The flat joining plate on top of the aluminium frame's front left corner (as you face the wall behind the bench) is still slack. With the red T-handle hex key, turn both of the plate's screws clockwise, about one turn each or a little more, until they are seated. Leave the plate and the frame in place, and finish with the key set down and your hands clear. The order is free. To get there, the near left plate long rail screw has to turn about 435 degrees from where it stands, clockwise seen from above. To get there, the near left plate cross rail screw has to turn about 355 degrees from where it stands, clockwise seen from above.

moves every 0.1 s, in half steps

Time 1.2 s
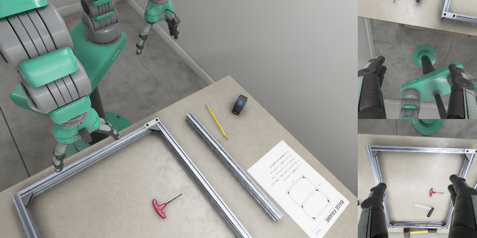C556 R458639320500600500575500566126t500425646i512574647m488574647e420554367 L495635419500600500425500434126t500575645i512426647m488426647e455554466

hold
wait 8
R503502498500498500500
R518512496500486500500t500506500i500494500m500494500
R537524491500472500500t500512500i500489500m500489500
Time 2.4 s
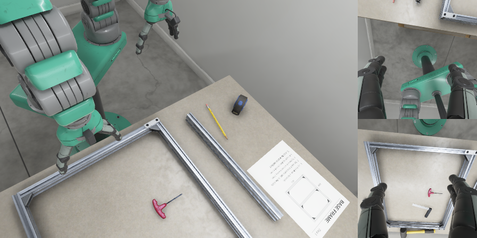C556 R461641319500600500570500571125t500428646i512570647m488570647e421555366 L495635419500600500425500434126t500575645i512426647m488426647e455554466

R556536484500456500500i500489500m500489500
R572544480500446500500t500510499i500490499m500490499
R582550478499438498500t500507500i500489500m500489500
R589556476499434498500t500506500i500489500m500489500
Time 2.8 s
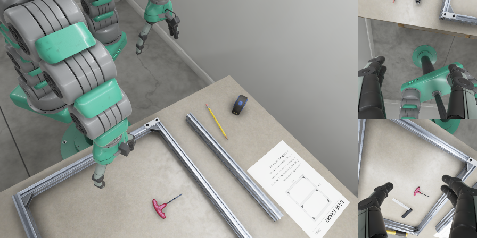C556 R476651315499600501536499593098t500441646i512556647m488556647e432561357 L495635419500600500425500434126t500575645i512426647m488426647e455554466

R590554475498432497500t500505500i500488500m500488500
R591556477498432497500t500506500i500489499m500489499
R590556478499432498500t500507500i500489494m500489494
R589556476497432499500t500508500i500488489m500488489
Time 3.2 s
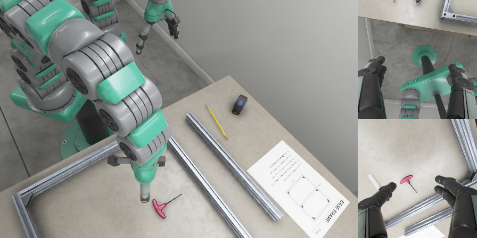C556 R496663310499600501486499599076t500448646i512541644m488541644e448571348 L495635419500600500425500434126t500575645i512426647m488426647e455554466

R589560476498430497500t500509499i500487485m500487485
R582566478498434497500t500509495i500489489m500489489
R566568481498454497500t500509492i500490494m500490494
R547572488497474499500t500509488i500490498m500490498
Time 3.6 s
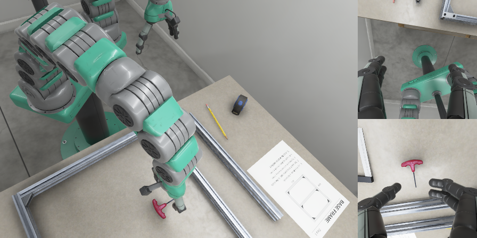C556 R511677305499600501449498586051t500460640i512528631m488528631e464584342 L495635419500600500425500434126t500575645i512426647m488426647e455554466

R526560493t500512488i500494500m500494500
R512546497t500510492i500495500m500495500
R503524498498500497500t500508496i500496500m500496500
R498508501t500506499i500496500m500496500
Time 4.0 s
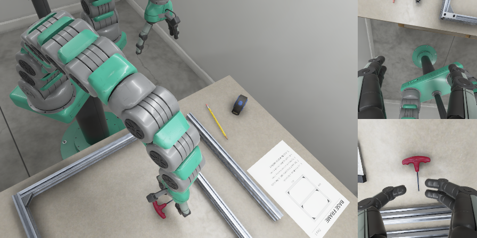C556 R514685305500600500446500584032t500472630i512521631m488521631e468590341 L495635419500600500425500434126t500575645i512426647m488426647e455554466

Rt500505500
Rt500507500
R500502500t500505499i500498499m500498499
R500512500t500504500i500500499m500500499
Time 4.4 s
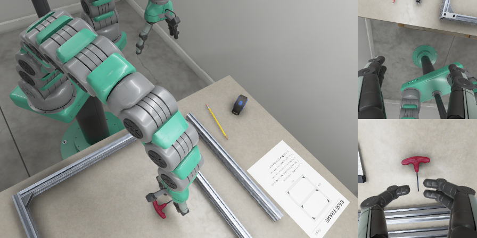C556 R514686305500600500446500584023t500478629i512518630m488518630e468590341 L495635419500600500425500434126t500575645i512426647m488426647e455554466

R498524501t500502499i500497499m500497499
R497532499500502500500t500505497i500495498m500495498
R497534499t500501500i500501501m500501501
R498536501
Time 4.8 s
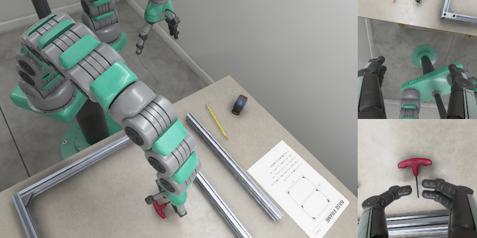C556 R513693305500600500447500585018t500481628i512516630m488516630e469593339 L495635419500600500425500434126t500575645i512426647m488426647e455554466

R500534500
R500526500
R500516500
hold
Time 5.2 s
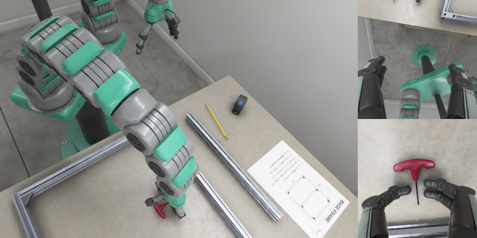C556 R513698305500600500447500585021t500480629i512519631m488519631e470596338 L495635419500600500425500434126t500575645i512426647m488426647e455554466

R500502500
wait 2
Rt500505500i500495500m500495500
hold
Ri500495500m500495500
Rt500503500i500495500m500495500
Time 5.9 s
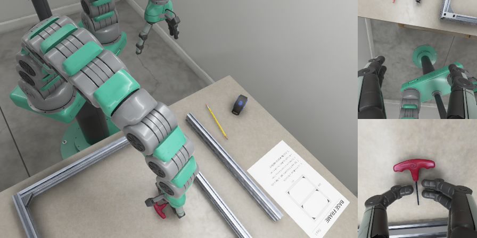C556 R513698305500600500447500585013t500485629i512515630m488515630e469596338 L495635419500600500425500434126t500575645i512426647m488426647e455554466

Ri500495500m500495500
Rt500503500i500495500m500495500
Rt500503500i500495500m500495500
Rt500504500i500495500m500495500
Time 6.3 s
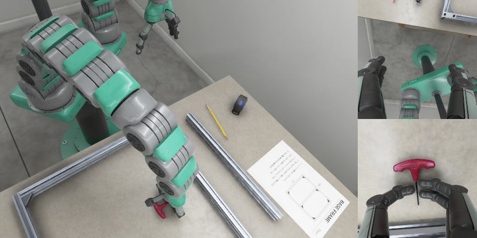C556 R513698305500600500447500585005t500488629i512509630m488509630e469596338 L495635419500600500425500434126t500575645i512426647m488426647e455554466

Rt500504500i500495500m500495500
Rt500504500 Lt500494500i500506500m500506500
R500500500t500499500i500501500m500501500 Lt500489500i500511500m500511500
Rt500502498i500498498m500498498 Lt500488500i500512500m500512500
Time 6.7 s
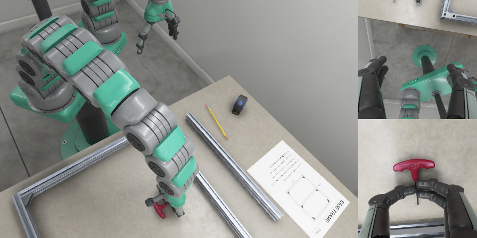C556 R513698305500600500447500585000t500490630i512506631m488506631e469596338 L495635419500600500425500434120t500570646i512432647m488432647e455554466

Lt500490500i500511500m500511500
Rt500503498i500497499m500497499 Lt500493500i500511500m500511500
Lt500494500i500511500m500511500
Lt500495500i500511500m500511500
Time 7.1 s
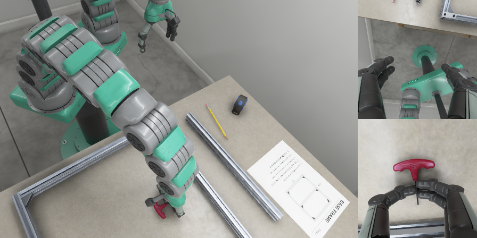C556 R513698305500600500447500585000t500491628i512505630m488505630e469596338 L495635419500600500425500434095t500559646i512446647m488446647e455554466

Lt500494500i500511500m500511500
Rt500503499m500497499 Lt500493500i500511500m500511500
Ri500497499 Lt500492500i500511500m500511500
Lt500491500i500512500m500512500
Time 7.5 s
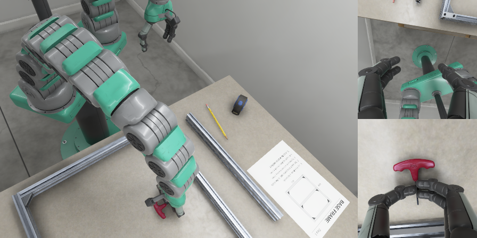C556 R513697305500600500447500585000t500491629i512505630m488505630e469596338 L495635419500600500425500434075t500551646i512458647m488458647e455554466

Rt500505498i500496498m500496498 Lt500491500i500512500m500512500
Lt500491500i500512500m500512500
Rt500506497i500495497m500495497 Lt500491500i500511500m500511500
Lt500490500i500506500m500506500
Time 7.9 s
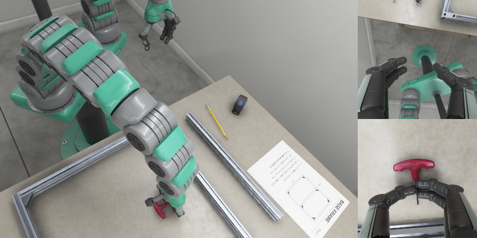C556 R513697305500600500447500585000t500491629i512505630m488505630e469596338 L495635419500600500425500434051t500540646i512472647m488472647e455554466

Lt500488500i500504500m500504500
Lt500488500
Lt500492498i500507498m500507498
Lt500497500i500501500m500501500
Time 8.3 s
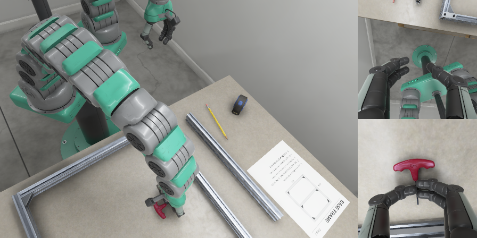C556 R513697305500600500447500585000t500491629i512505630m488505630e469596338 L495635419500600500425500434033t500527646i512477647m488477647e455554466

Lt500498500
R500500500
R500494500
R500482500 Li500499500m500499500
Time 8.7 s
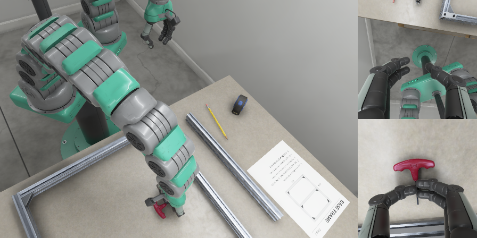C556 R513697305500600500447500585000t500491629i512505630m488505630e469596338 L495635419500600500425500434031t500525646i512477647m488477647e455554466

R500466500t500506496i500494496m500494496
R500450500503510498500t500504498i500496497m500496498
R500438500507528496500
R498432504512548493500i500495497m500495498 L501500495498500501500
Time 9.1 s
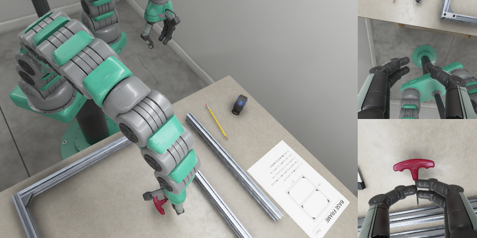C556 R513685305503600503459498591000t500491629i512505630m488505630e466591339 L495635419500600500425500434032t500525646i512476647m488476647e455554466

R495432508517566490500t500505497m500495497 L505500485496500505500
R492436517523576491500t500506496i500494496m500494496 L508502474491498508500
R490438525526578493500 L511502465488498512500
R490442534529576494500 L512502458487498513500
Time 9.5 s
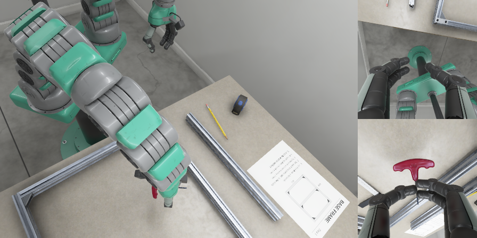C556 R512671310514598514513484598000t500491629i512505630m488505630e456584338 L497635413493600493426490433032t500525646i512476647m488476647e461555465

R487452543531576497500 L513504452485496514500
R483462553535576500500 L515504451483496515500
R482470558537574503500e445476506 L515502451483498515500
R483476560538572505500 L515502451483498515500
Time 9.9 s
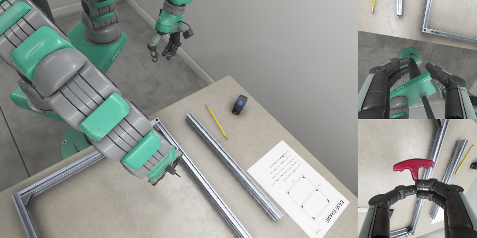C556 R508663322526593527561463570000t500491629i512505630m488505630e444578339 L500636402482597482429475434032t500525646i512476647m488476647e472558463

R482486563542572507500 L515504451483496515500
R480486564545572508500 L514504449483496515500
R480490566547568511500 L514504449483496515500
R480490564549566515500 L515504451483498515500
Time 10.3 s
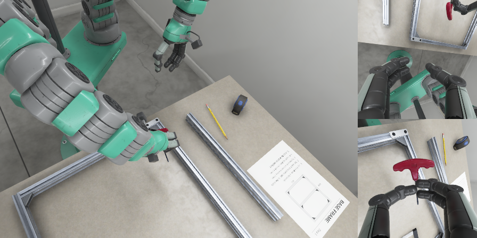C556 R505661336537584539588454516000t500491629i512505630m488505630e432575341 L503636391472591471435459436032t500525646i512476647m488476647e482563460

R479490565550564516500 L516506453483498515500
R479488565551564518500 L514504449483496515500
R480492566555562520500 L514502449484496517500
R481492561553556522500e465500512 L513504452486498516500
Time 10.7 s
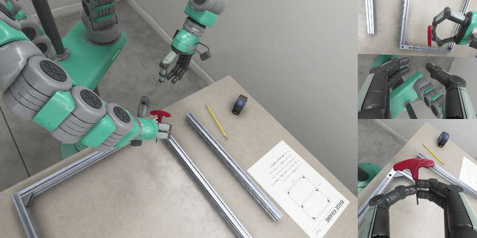C556 R501658350547574549587472459000t500491629i512505630m488505630e422575343 L506637380462584461442445440032t500525646i512476647m488476647e492570457

R482492555550548521500e472500512 L512506458485498514500
R484492547544540518500 L509502464487498510500
R488496538534528514500 L508500474491498508500
R493498523522516510500 L504502484494498506500
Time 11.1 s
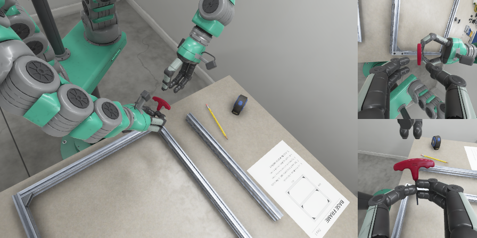C556 R498656360553565555574497433000t500491629i512505630m488505630e416575346 L507637373456577454447437444032t500525646i512476647m488476647e498576454

R496500509510506505500t500505497i500495497m500495497 L500504493
Rt500504498i500496498m500496498
R500502500
hold
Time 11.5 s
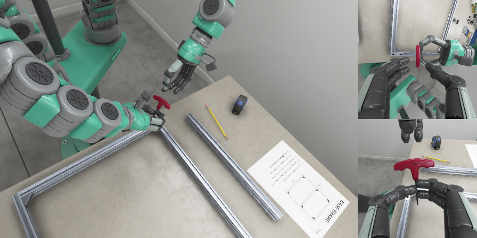C556 R498656360553564556573500432000t500491629i512505630m488505630e416575346 L507637372456577453447436444032t500525646i512476647m488476647e499577453

hold
L493512493501496502500
L486524485502494503500
L483528480504494502500
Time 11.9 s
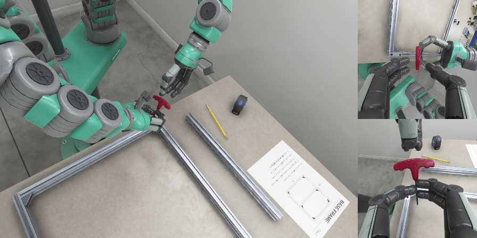C556 R498657360552564556573500432000t500491629i512505630m488505630e416575346 L505641370456577453450436442032t500525646i512476647m488476647e498578453

L484528482504494502500
L484524486
L489518490
L494510494
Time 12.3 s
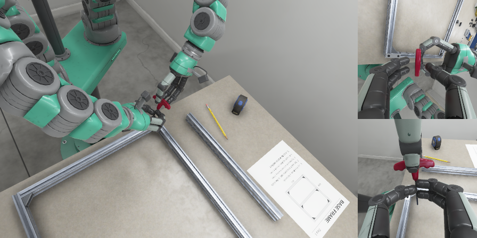C556 R498657360552564556573500432000t500491629i512505630m488505630e416575346 L503645367456577453452436440032t500525646i512476647m488476647e497579450

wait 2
Lt500497500i500503500m500503500
Lt500494500i500505500m500505500
Li500505500m500505500
Lt500494500i500505500m500505500
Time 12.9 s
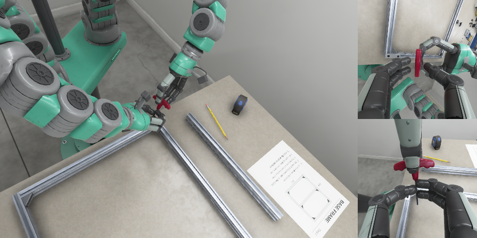C556 R498657360552564556573500432000t500491629i512505630m488505630e416575346 L502645367456577453452436440023t500521646i512480647m488480647e497579450

Lt500494500i500505500m500505500
Lt500494500i500505500m500505500
Lt500494500i500506500m500506500
Lt500494500i500506500m500506500
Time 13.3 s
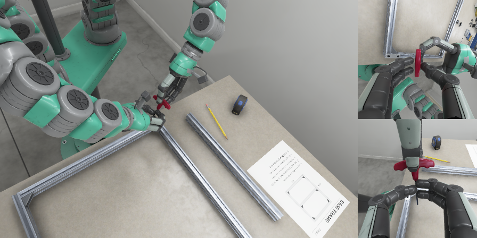C556 R498657360552564556573500432000t500491629i512505630m488505630e416575346 L502645367456577453452436440011t500514646i512485647m488485647e497579450

Lt500497500i500506500m500506500
Li500501499m500501499
Lt500487494i500510496m500510496
Lt500475486i500518491m500518491
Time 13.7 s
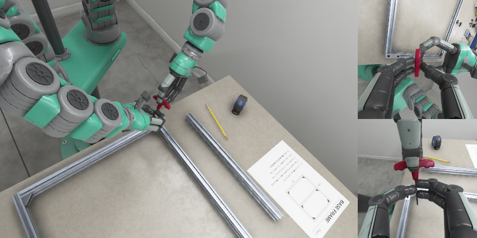C556 R498657360552564556573500432000t500491629i512505631m488505630e416575346 L502645367456577453452436440007t500513646i512488647m488488647e497579450

Lt500467479i500525487m500525487
Lt500469480
Li500525487m500525487
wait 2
Rt500502499i500498498m500498499
Rt500500499i500499500m500499500
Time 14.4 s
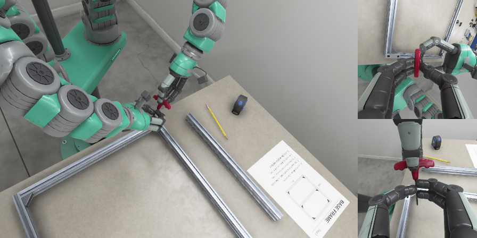C556 R498657360552564556573500432000t500491629i512505631m488505630e416575346 L502645367456577453451436440004t500510645i512489646m488489646e497579450

Rt500499500i500501500m500501500
Rt500498500i500502500m500502500
Rt500497500i500503500m500503500
Rt500497500i500504500m500504500
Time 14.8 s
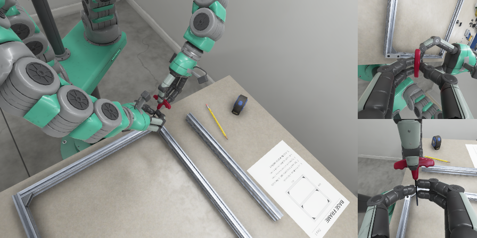C556 R498657360552564556573500432001t500488629i512507631m488507630e416575346 L503645367456577453452436440004t500510645i512489646m488489646e497579450

Rt500492500i500510500m500510500
Rt500487500i500515500m500515500
Rt500489500i500514500m500514500
Rt500494500
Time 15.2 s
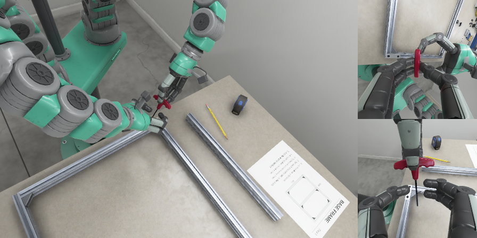C556 R498657360552564556573500432027t500477629i512520631m488521630e416575346 L502645367456577453452436440004t500510645i512488646m488489646e497579450

hold
hold
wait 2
R494496494
R486488485
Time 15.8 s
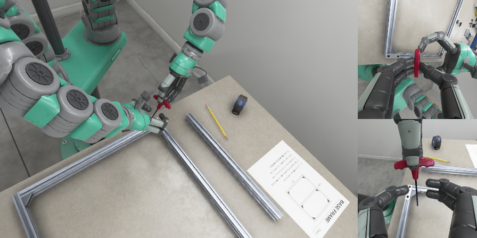C556 R497656360552564556573500432030t500476629i512523631m488523630e415575346 L502645367456577453452436440004t500510645i512488646m488489646e497579450

R472482473
R453478458502500499500
R440492452506502494500 L500502500500504496500
R435526462509500492500 L498504501503508489500
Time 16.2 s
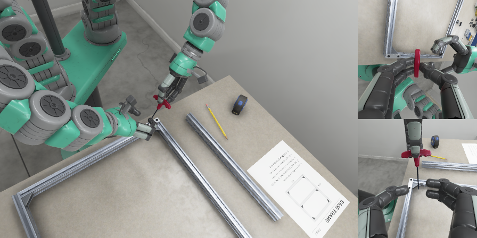C556 R488653352554562557573500431030t500476629i512523631m488523630e407575343 L503646367457577454450437441004t500510645i512488646m488489646e496579450

R434552472513500490500 L496506505505516481500
R436564480513500487500 L495508508505522474500
R445556487510498489500 L495510508506526468500
R460540492507498493500 L495510508508530467500
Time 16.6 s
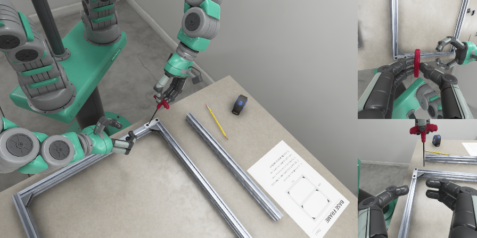C556 R475665348559552562573499431030t500476629i512523631m488523630e393588331 L502647369465586462431449448004t500510645i512488646m488489646e491576446

R477524493 L494510509510532466500
L494512509512534467500t500471482i500526486
L494512509513534468500
L493512507515536470500
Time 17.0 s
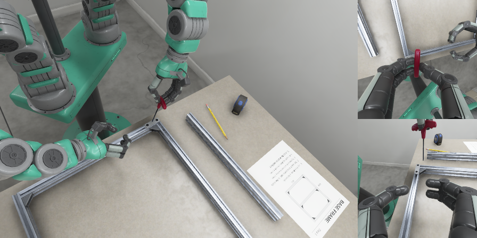C556 R472668347559550563573500431030t500476629i512523631m488523630e390591329 L501650371480595477411473464004t500510645i512489646m488489646e481573439

L493512507516536472500
L494514509518536472500
L494512509520534476500
L495510508518532480500
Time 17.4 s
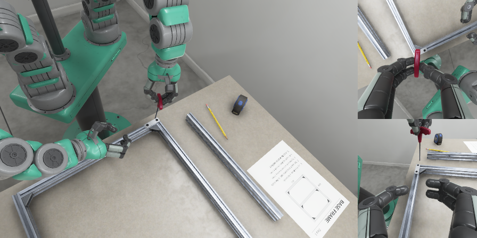C556 R472668347559550563573500432030t500476629i512523631m488523630e390591329 L500653373495600493401495488004t500510645i512489646m488489646e471574432

L495512508514524484500
L495514510508514490500
L495512508
hold
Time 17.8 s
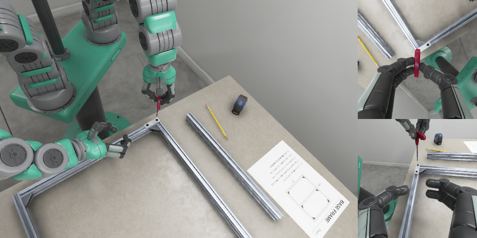C556 R472668347559550563573500432030t500476629i512523631m488523630e390591329 L499656375503600500400503500004t500510645i512489646m488489646e466574429

hold
hold
L501500502
hold
L500500500
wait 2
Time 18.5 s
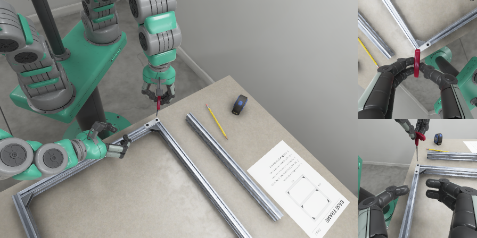C556 R472668347559550563573500432030t500476629i512523631m488523630e390591329 L499656375503600500400503499004t500510645i512489646m488489646e466574429

L499502498499476498500
L497506499497448495500
L497506499498426497500
L497506499499416498500
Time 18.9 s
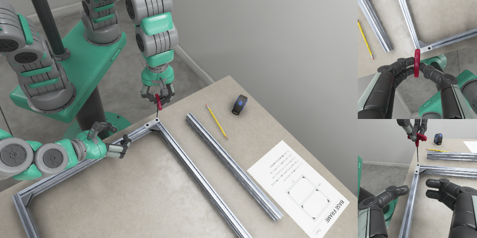C556 R472668347559550563573500432030t500476629i512523631m488523630e390591329 L499657375505600499406505467004t500510645i512489646m488489646e464575429

L497506499500412500500
L496506498500410500500m500526486
L500506496500410500500
L501506495500412500500
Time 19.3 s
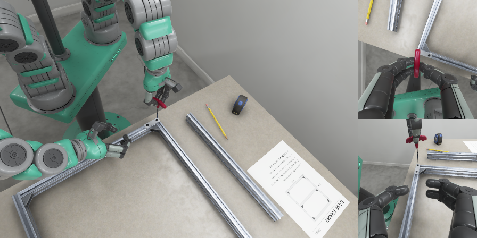C556 R472668347559550563573500432030t500476629i512523631m488523630e390591329 L498658374504600503446505416004t500510645i512489646m488489646e465577426

L500506496500424500500
L499506498500442500500
L500504500500468500500
hold
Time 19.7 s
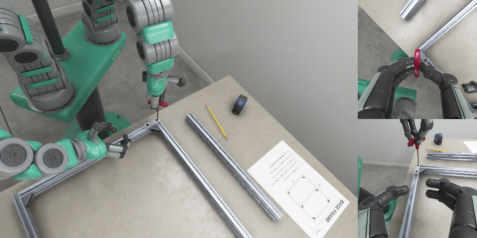C556 R472668347559550563573500432030t500476629i512523631m488523630e390591329 L498659374503600504486505401004t500510645i512489646m488489646e466578425

hold
hold
hold
L498502501
L497504502498500501500
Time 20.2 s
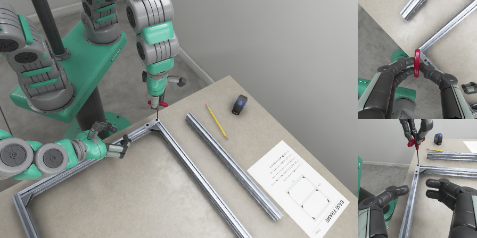C556 R472668347559550563573500432030t500476629i512523631m488523630e390591329 L498659374503600504487504401004t500510645i512489646m488489646e466578425

L498506504497500499500
L498506504
hold
hold
hold
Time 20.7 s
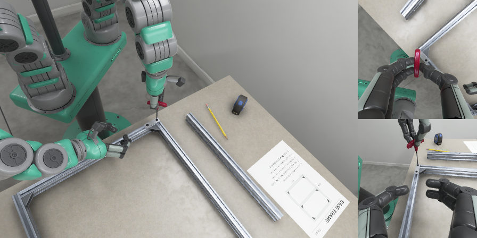C556 R472668347559550563573500432030t500476629i512523631m488523630e390591329 L497660375503600503487503401004t500510645i512489646m488489646e465578426

Lt500472483i500527485
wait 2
L500502500
L500504500
L500504500
L500504500
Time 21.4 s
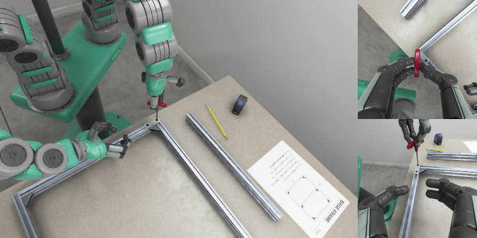C556 R472668347559550563573500432030t500476629i512523631m488523630e390591329 L497661374503600503487503401004t500510645i512489646m488489646e465578426

hold
hold
hold
L502500496504526502500
